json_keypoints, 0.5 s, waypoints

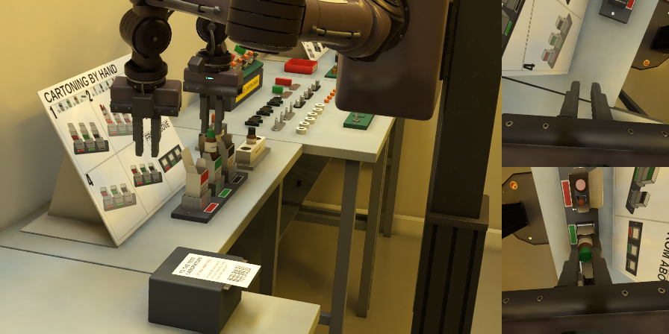R 388 19 152, 0 0 -100, 100 0 0, 16. L 411 299 185, 4 -17 -98, -97 -23 0, 15. Base. Camera -101 1540 612, 24 -92 -32, -96 -27 6
{"right": {"points": [388.8, 19.3, 271.9, 370.1, 19.2, 151.9, 406.6, 19.3, 151.8]}, "left": {"points": [406.4, 319.6, 303.0, 393.7, 295.2, 184.9, 428.2, 303.2, 184.8]}, "base": [0.0, 0.0, 0.000]}

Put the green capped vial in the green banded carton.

{"right": {"points": [388.3, 18.7, 228.7, 371.7, 18.2, 108.8, 403.6, 18.3, 108.7]}, "left": {"points": [406.6, 319.3, 303.0, 393.8, 295.0, 184.9, 428.3, 303.1, 184.8]}, "base": [0.0, -0.1, 0.000]}
